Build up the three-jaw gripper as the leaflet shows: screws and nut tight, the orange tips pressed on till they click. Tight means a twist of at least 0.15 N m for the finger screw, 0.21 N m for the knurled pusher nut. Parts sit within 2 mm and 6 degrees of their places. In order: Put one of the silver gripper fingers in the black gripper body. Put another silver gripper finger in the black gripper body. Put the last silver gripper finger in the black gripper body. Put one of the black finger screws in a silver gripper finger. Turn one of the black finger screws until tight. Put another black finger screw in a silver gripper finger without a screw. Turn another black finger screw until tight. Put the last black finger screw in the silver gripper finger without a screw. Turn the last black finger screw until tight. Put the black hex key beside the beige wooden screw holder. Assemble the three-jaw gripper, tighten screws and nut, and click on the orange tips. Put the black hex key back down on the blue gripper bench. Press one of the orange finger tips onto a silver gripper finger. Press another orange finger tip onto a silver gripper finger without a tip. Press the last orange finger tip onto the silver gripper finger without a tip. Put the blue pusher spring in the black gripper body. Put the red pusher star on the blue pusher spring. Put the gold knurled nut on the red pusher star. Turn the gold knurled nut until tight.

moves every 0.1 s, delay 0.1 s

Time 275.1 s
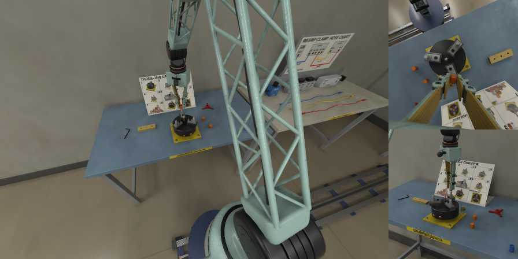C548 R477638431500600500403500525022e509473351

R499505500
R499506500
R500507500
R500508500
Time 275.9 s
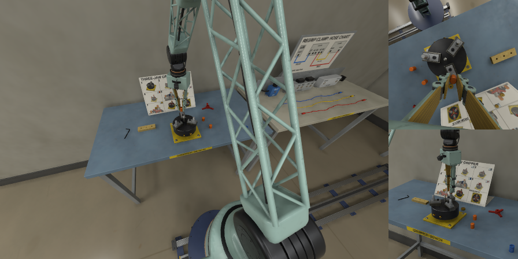C548 R477643432500600500403500525022e508475354

R500510500
R500511500
R500510500
R500507500
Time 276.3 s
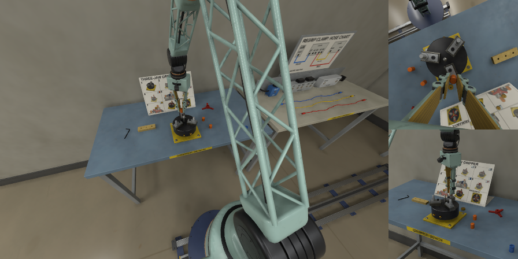C548 R477646432500600500403500525022e508476356

R500505500
R500502500
R500500500
R500498500
hold
hold
R500500500
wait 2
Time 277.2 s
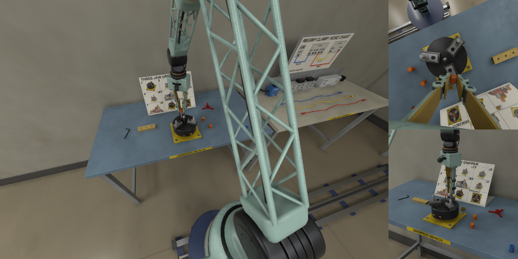C548 R477646432500600500403500525022e508476355

hold
R500499500500500500515
R500498500500500500514
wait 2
R500500500
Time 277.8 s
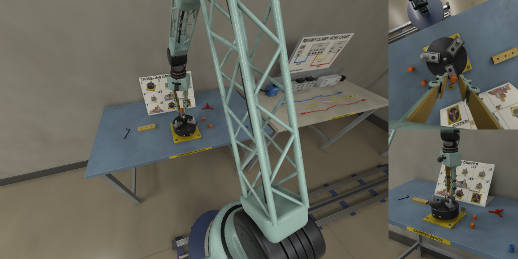C548 R477645432500600500403500525036e508476355

hold
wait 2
R500496500
R500492500
R502486500
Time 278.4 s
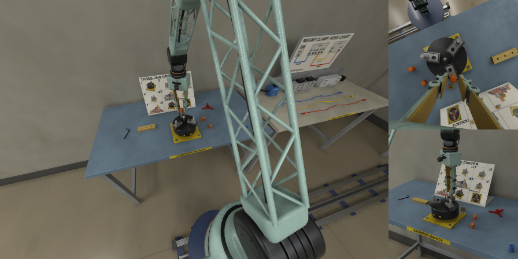C548 R477644432500600500403500525037e508476355

R507482502500501500506
R515480504500502500500
R523482507499503500500
R532489509499503500500
